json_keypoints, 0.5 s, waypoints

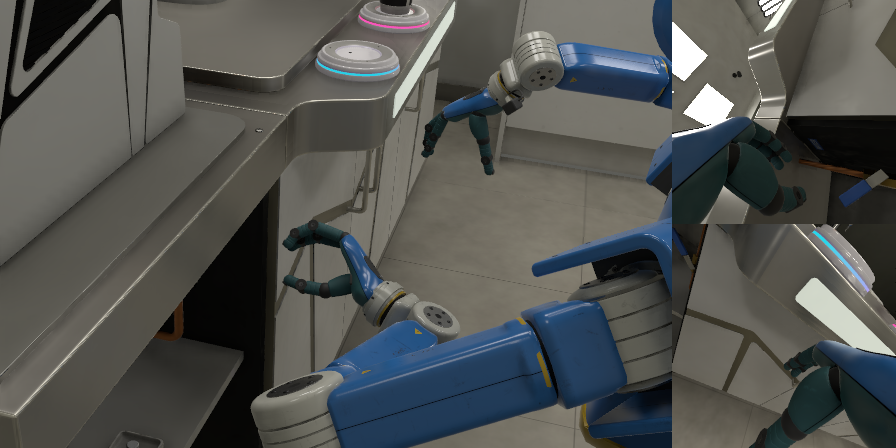R 510 -322 763, 0 0 -100, 100 0 0, 96, tips 15 -12 123, 21 106 124, 4 106 125. L 568 83 727, 92 34 -20, -37 59 -72, 35, tips 15 -22 124, 21 -72 125, 4 -72 125. Base. Camera -17 948 1372, 45 -75 -48, -84 -54 6
{"right": {"points": [510.3, -321.8, 882.8, 452.0, -321.7, 763.0, 568.0, -321.6, 762.6], "thumb": [15.0, -11.9, 123.1], "index": [21.2, 105.6, 124.3], "middle": [4.0, 106.2, 125.3]}, "left": {"points": [457.6, 42.4, 750.6, 557.9, 98.9, 706.7, 578.3, 66.4, 746.7], "thumb": [15.2, -21.7, 124.1], "index": [21.1, -72.0, 125.2], "middle": [4.2, -72.1, 124.9]}, "base": [0.0, 0.0, 0.000]}

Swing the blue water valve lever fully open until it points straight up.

{"right": {"points": [510.2, -321.7, 882.5, 451.9, -321.6, 762.7, 567.9, -321.6, 762.4]}, "left": {"points": [584.2, 84.2, 674.3, 692.7, 138.9, 654.0, 704.6, 101.8, 693.6], "thumb": [15.4, -21.6, 124.0], "index": [21.0, -72.1, 125.1], "middle": [4.2, -72.2, 124.9]}, "base": [0.1, -0.1, 0.000]}
